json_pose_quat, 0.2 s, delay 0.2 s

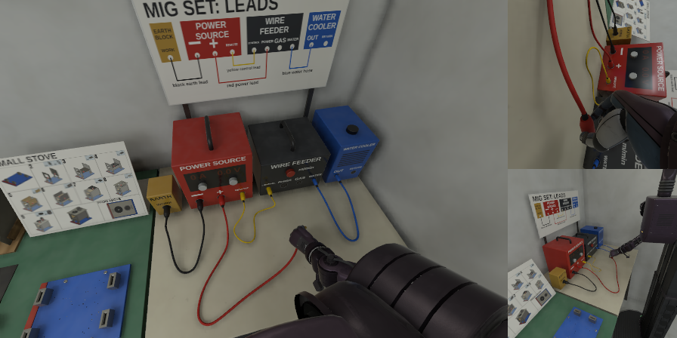R 296 -312 66, 39 -59 -71, 83 56 -1, 9, tips 13 24 104, 13 54 105, 6 38 52, -8 36 47, -18 35 43. Base. Head -27 50. Camera 118 -38 757, 57 -29 -77, -45 -89 0
{"arm": {"position": [0.296, -0.312, 0.066], "rotation": [0.337, 0.431, 0.817, -0.182], "gripper": 0.009, "thumb": [0.013, 0.024, 0.104], "index": [0.013, 0.054, 0.105], "middle": [0.006, 0.038, 0.052], "ring": [-0.008, 0.036, 0.047], "little": [-0.018, 0.035, 0.043]}, "base": [0.000, 0.000, 0.000], "head": [-0.471, 0.873]}

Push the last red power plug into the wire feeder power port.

{"arm": {"position": [0.351, -0.326, 0.066], "rotation": [0.360, 0.300, 0.875, -0.123], "gripper": 0.000, "thumb": [0.015, 0.042, 0.098], "index": [0.016, 0.037, 0.099], "ring": [-0.008, 0.035, 0.048]}, "head": [-0.470, 0.873]}
